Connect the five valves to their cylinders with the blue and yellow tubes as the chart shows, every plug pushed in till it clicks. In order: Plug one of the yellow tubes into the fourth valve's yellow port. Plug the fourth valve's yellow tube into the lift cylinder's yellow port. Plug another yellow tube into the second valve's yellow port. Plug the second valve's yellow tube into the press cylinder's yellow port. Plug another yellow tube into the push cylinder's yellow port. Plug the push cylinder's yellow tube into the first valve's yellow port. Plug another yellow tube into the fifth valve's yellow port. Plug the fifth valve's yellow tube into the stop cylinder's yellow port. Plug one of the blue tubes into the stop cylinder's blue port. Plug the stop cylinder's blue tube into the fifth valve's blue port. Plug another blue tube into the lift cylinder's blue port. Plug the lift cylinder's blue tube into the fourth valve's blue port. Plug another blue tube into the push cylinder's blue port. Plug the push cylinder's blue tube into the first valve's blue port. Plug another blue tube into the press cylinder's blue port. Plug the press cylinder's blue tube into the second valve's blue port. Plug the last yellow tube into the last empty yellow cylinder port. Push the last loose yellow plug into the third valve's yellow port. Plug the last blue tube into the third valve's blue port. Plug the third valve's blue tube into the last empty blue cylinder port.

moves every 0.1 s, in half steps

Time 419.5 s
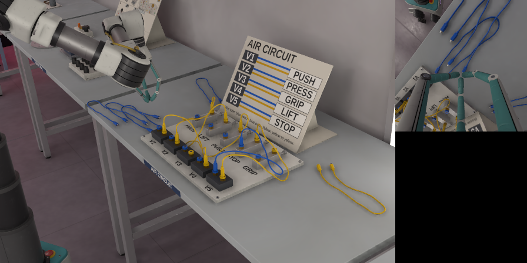C529 R441709700510599490569500572005t500490698i507504697m493504697e438643616

R468562464500534500500
R473560467500530500500
R479554474500520500500t500498501m498502501
R482550480
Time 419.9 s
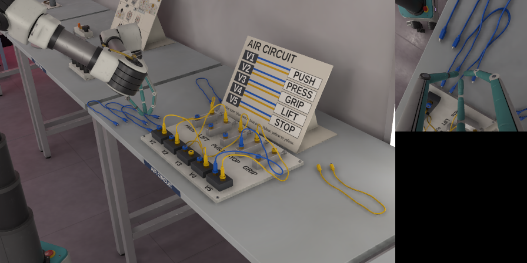C529 R436719695508599489581500559016t500486699i513507699m488507699e435646612

R487542487
R489534491
R493526493
R496518496
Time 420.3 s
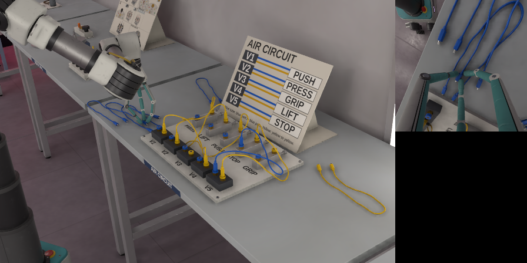C529 R435726693508599488582500558016t500485700i513507699m488507700e433648610

hold
hold
Ri500500501m500499500
Ri498499501
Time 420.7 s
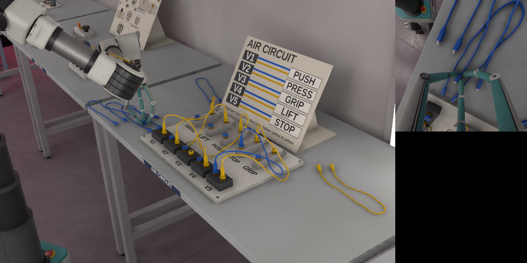C529 R435726693508599489582500558016t500485700i512506698m488508700e433649610

hold
Ri498499501
Ri501501501m502499500
Rt500511496i489494496m514491494
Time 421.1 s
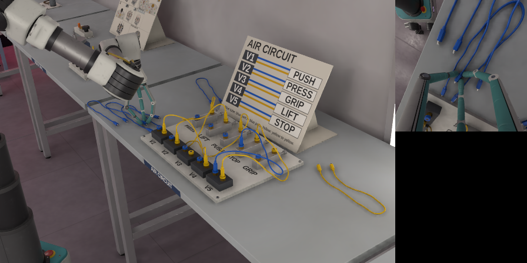C529 R435726693508599489582500558014t500485699i509506698m488507700e433649610

Rt500522491i477486489m527484487
Rt500529488i469481483m532480482
Ri472480484m524481486
Ri473480484m522480487
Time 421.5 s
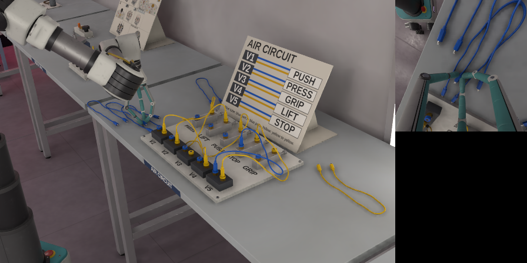C529 R434726693508599489582500558004t500488698i505505697m497506697e433649610

Rt500526489i472482484m526481484
hold
hold
R498488498
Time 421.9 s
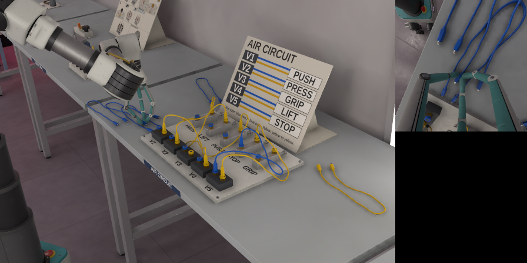C529 R434726693508599489582500558004t500488698i505505697m497506696e433649610

R498472498
R500442498
R498414500502500500500t500519493i480487490m518485491
R491390505507502507500t500518494i482487491m516486492
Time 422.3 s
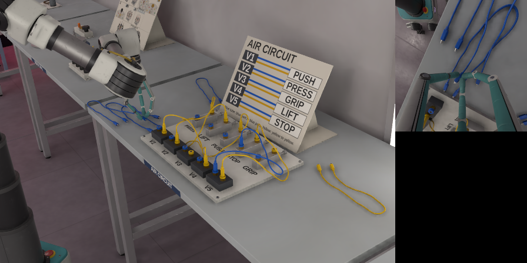C529 R435719693508599489582500558004t500488698i505505697m497506696e435646610

R485374510517504514500
R484362514522506519500t500519493i480486490m518485490e534436468
R486356515526506519500t500522491i476485487m522483488
R491354513526508519500t500525490i473483485m525482486
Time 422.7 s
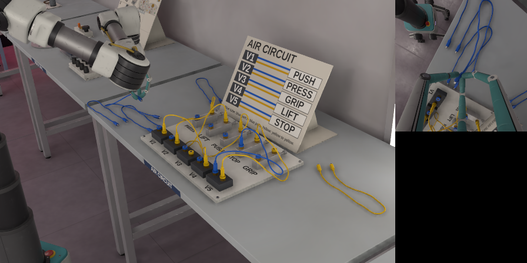C529 R433699696500600500583500556005t500488698i505505697m497506697e440638606

R493354511528508519500t500526489i472482484m526481484
R499354506528510519500
R504356502530512519500t500523491i475484486m522483487
R513360495530514519500t500526489i471482484m526481484e515400423
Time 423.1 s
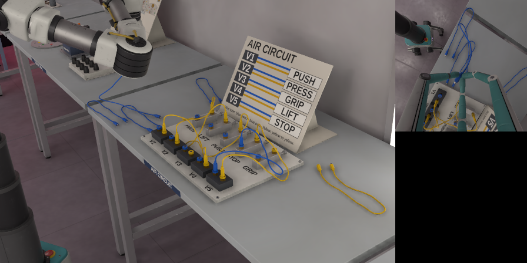C529 R432675698490598516586500551004t500488698i505505697m497506697e444625598

R517366492532514518500e503408416
R524380487532514516500e486464428
R530394481533514514500t500521492i478485488m520484489e468532442
R539410474531516513500t500518494i481487491m516486492
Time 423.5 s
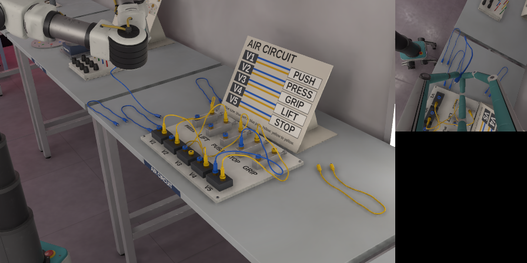C529 R435655698483592535590500544004t500488698i505505697m497506697e443617586

R557426460533520512500m516486491
R570442445537524512500t500521492i478485488m520484489
R584466433539526510500t500524490i474483485m523482486
R593492424539528508500t500527489i471482483m526481484
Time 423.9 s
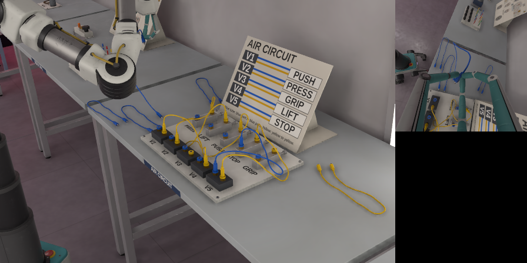C529 R446644692482582555594499533004t500488698i505505697m497506697e432636581

R600518418540528506500
R602538417538528504500m526480484
R602554415538528500500
R598568416536528498500
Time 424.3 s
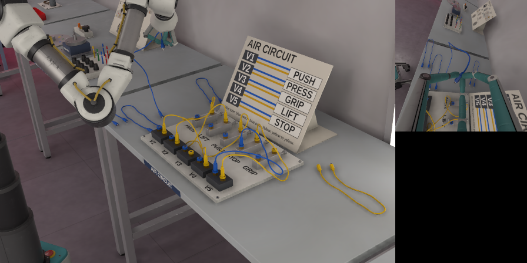C529 R463647680490566574598496517004t500489698i505505697m497506697e415655578

R592578418534530498500
R587586423535530496500
R583592427535530494500
R578596430535532492500
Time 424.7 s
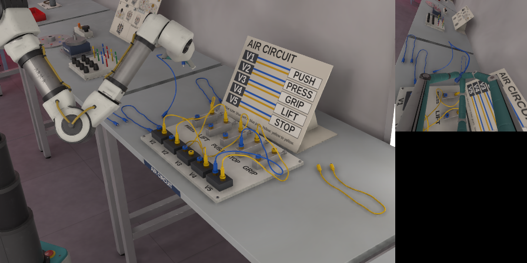C529 R479660668504550587600493500004t500489698i505505697m497506697e399668579

R569600437535532490500
R560602444536534488500
R547602453534534486500
R536598462532534483500
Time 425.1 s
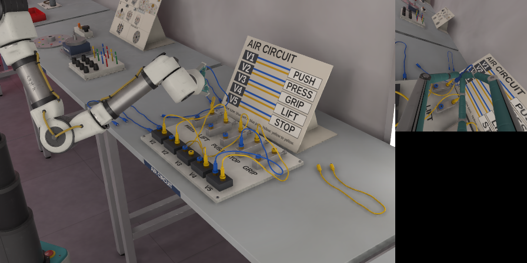C529 R492675658522530593597489480004t500489698i505505697m497506697e386677586

R521592474528532483500
R510588483524528485500t500519493i480487490m517486491
R503586492515518490500t500518493i481487490
R498586498
